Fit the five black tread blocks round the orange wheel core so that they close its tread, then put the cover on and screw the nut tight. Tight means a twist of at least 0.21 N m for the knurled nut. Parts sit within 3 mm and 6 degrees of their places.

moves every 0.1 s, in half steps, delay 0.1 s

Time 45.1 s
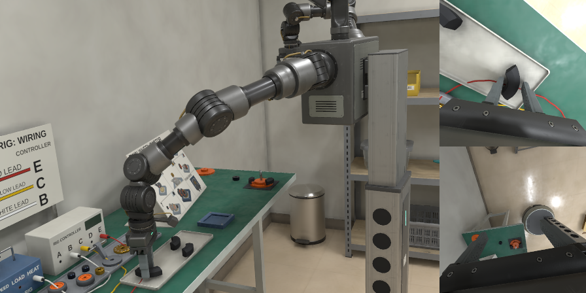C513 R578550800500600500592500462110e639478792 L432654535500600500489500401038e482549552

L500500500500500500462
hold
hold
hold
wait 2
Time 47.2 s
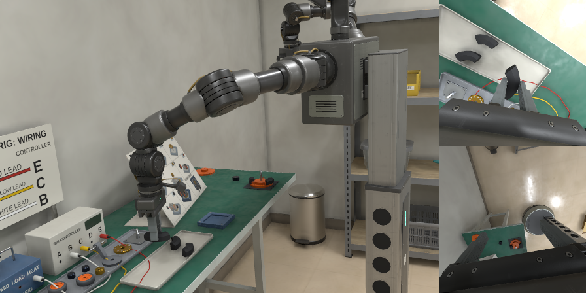C513 R578550800500600500592500462110e639478792 L438634547500600500484500401024e490534539

L524500544
L540500576500504500500
L549498596500506500500
L556498609502506500500
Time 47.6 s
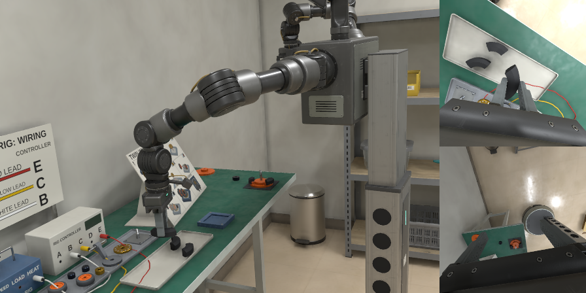C513 R578550800500600500592500462110e639478792 L443634557500600500482500402024e492534537

L557500611502506500500
L558502609502506498500
L558502609500506498500
L557502613500506498500
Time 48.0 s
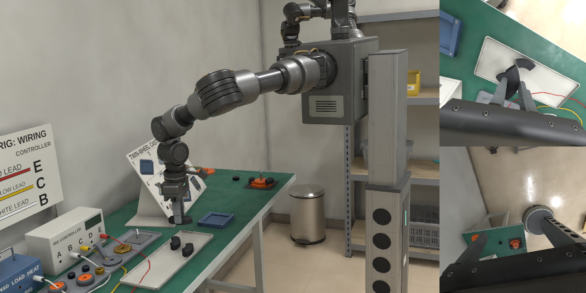C513 R578550800500600500592500462110e639478792 L454634578500600500478500402024e490534539

L557502613500506500500
L559502613500506500500
L562498609500506500500e455504564
L562496607500506498500
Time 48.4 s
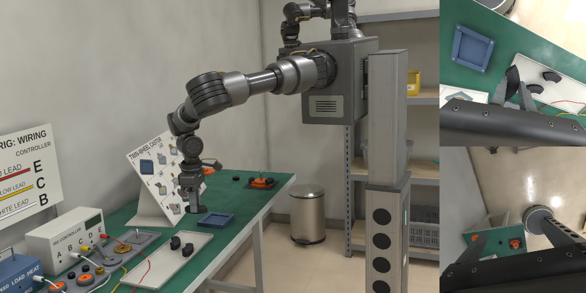C513 R578550800500600500592500462110e639478792 L465635599500600500474499403024e483536548

L562496609502508498500
L558498607e452504596
L556498607500506500500
L554500606500506500500
